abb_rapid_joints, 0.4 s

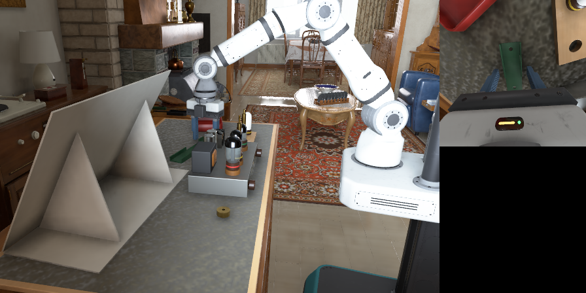R joints -23 33 88 0 59 -60, 600 227 960, 0 0 -100, -99 11 0, 60. Torso joints 455. Camera 201 1258 1333, 30 -89 -34, -95 -32 0
MoveAbsJ [-22.9,32.8,88.1,-0.3,59.0,-60.3], vmax, fine, tool0;
g_MoveTo 60.4;
Set_torso [455.0];

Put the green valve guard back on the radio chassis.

MoveAbsJ [-22.9,33.1,88.4,-0.3,58.5,-60.3], vmax, fine, tool0;
g_MoveTo 30.4;
